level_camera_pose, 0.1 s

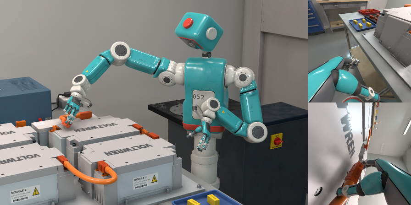R -324 575 1804, -55 79 -28, 33 -10 -94, 61, tips 21 -3 82, 16 70 82, 3 66 83, -6 26 44, -14 26 39. L 149 663 1811, -72 67 -16, -46 -29 84, 63, tips 10 8 81, 14 -69 82, 3 -70 83, -8 -70 80, -19 -69 68. Camera 1588, 0 27 96, 100 0 0
R419644701445579472533490406061t500500500i500500500m500500500r500500500l500500500 L537666703428567484454471584063t500500500i500500500m500500500r500500500l500500500

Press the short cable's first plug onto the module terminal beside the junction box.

R416644703444578471538493408058t471491493i498472502m506503499
